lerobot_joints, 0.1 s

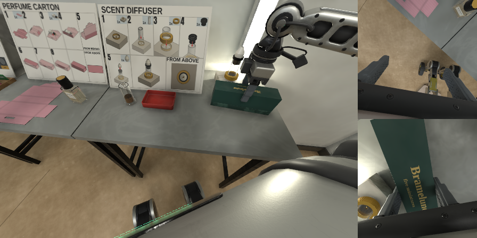R joints 121 82 -115 117 -84 93 -21, 355 -368 66, 0 0 -100, -82 57 0, 60. L joints -26 132 37 82 126 -98 17, 431 368 255, 0 0 -100, 0 -100 0, 110. Torso joints 239. Base. Head -20 52. Camera 110 -25 345, 59 -21 -78, -34 -94 0
{"right_j1.pos": 120.5, "right_j2.pos": 81.8, "right_j3.pos": -114.6, "right_j4.pos": 116.8, "right_j5.pos": -83.7, "right_j6.pos": 93.0, "right_j7.pos": -21.3, "right_grip.pos": 54, "left_j1.pos": -26.1, "left_j2.pos": 131.9, "left_j3.pos": 37.2, "left_j4.pos": 81.8, "left_j5.pos": 126.2, "left_j6.pos": -97.9, "left_j7.pos": 17.3, "left_grip.pos": 100, "t1.pos": 238.6, "forward.pos": 0.0, "left.pos": 0.0, "turn_left.pos": 0.0, "pan.pos": -20.0, "tilt.pos": 51.5}

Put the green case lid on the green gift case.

{"right_j1.pos": 119.3, "right_j2.pos": 81.8, "right_j3.pos": -115.4, "right_j4.pos": 116.6, "right_j5.pos": -84.7, "right_j6.pos": 91.2, "right_j7.pos": -21.5, "right_grip.pos": 45, "left_j1.pos": -26.5, "left_j2.pos": 132.3, "left_j3.pos": 37.3, "left_j4.pos": 81.4, "left_j5.pos": 126.4, "left_j6.pos": -98.0, "left_j7.pos": 17.2, "left_grip.pos": 100, "t1.pos": 237.7, "forward.pos": 0.0, "left.pos": 0.1, "turn_left.pos": 0.0, "pan.pos": -19.8, "tilt.pos": 51.5}
